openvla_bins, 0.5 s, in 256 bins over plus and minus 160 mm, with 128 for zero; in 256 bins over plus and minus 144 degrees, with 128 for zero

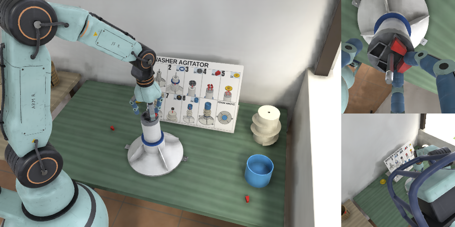R -70 1 1068, 9 71 70, 95 14 -27, 48, tips 0 -60 147, 17 8 147, -15 8 147. Base. Camera 976, -7 -72 -69

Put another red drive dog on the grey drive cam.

128 129 129 128 129 127 62 128 128 128 122 129 126 131 130 126 128 128 128
